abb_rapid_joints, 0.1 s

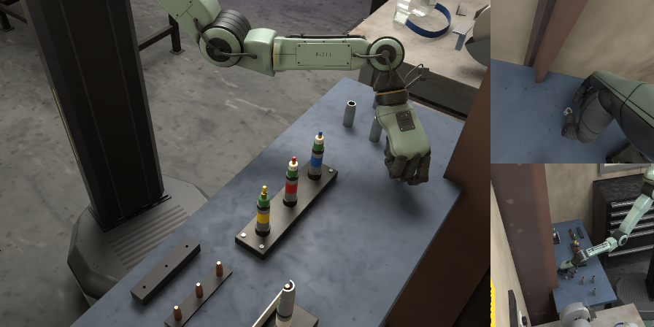R joints -38 38 61 -31 -79 58, 696 357 18, 0 0 -100, 94 -34 0, 15, tips 22 32 128, 23 80 130, 8 53 89, -13 48 80. Torso joints 663. Base. Camera 1077 -351 767, -57 43 -70, 60 80 0
MoveAbsJ [-37.6,38.1,60.9,-31.2,-78.8,57.8], vmax, fine, tool0;
g_MoveTo 15.2;
Set_thumb [22.2,32.2,128.4];
Set_index [23.2,80.3,130.2];
Set_middle [8.3,52.7,89.0];
Set_ring [-13.3,48.2,79.5];
Set_torso [663.4];
Set_base [0.0,0.0,0.0];

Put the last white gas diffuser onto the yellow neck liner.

MoveAbsJ [-37.8,38.4,58.5,-31.5,-77.1,59.0], vmax, fine, tool0;
g_MoveTo 15.3;
Set_thumb [22.3,31.6,129.1];
Set_index [23.0,80.4,129.9];
Set_middle [8.3,52.7,89.1];
Set_ring [-13.3,48.2,79.6];
Set_base [0.1,0.0,0.0];
